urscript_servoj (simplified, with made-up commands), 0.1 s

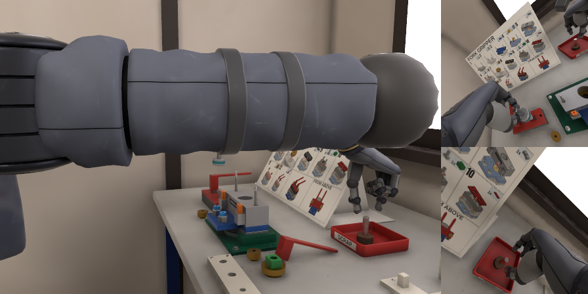R joints 90 46 -94 79 55 -73 75, 680 -344 82, 1 0 -100, 82 -58 0, 20, tips 15 22 124, 15 72 126, 6 43 74, -10 40 66, -21 40 59. L joints 71 9 -43 74 42 -88 16, 669 23 173, 0 1 -100, -90 44 0, 0, tips 15 -35 124, 18 -55 126, 6 -45 63, -10 -42 56, -22 -41 51. Torso joints 580. Base. Camera -73 -542 308, 79 60 -15, 60 -80 0
right: servoj([1.5733, 0.7994, -1.6469, 1.3754, 0.9619, -1.2798, 1.3097])
right: rq_move(201)
right: set_thumb([0.015, 0.022, 0.124])
right: set_index([0.015, 0.072, 0.126])
right: set_middle([0.006, 0.043, 0.074])
right: set_ring([-0.010, 0.040, 0.066])
right: set_little([-0.021, 0.040, 0.059])
left: servoj([1.2404, 0.1557, -0.7475, 1.2969, 0.7368, -1.5345, 0.2850])
left: rq_move(254)
left: set_thumb([0.015, -0.035, 0.124])
left: set_index([0.018, -0.055, 0.126])
left: set_middle([0.006, -0.045, 0.063])
left: set_ring([-0.010, -0.042, 0.056])
left: set_little([-0.022, -0.041, 0.051])
set_torso([0.580])
set_base([0.000, 0.000, 0.0000])

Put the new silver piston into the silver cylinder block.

right: set_index([0.015, 0.071, 0.126])
left: servoj([1.2512, 0.0950, -0.7612, 1.3390, 0.7364, -1.5826, 0.3331])
left: rq_move(255)
left: set_thumb([0.019, -0.042, 0.122])
left: set_index([0.017, -0.048, 0.123])
left: set_ring([-0.010, -0.043, 0.056])
left: set_little([-0.021, -0.041, 0.051])
set_base([0.000, 0.000, 0.0005])
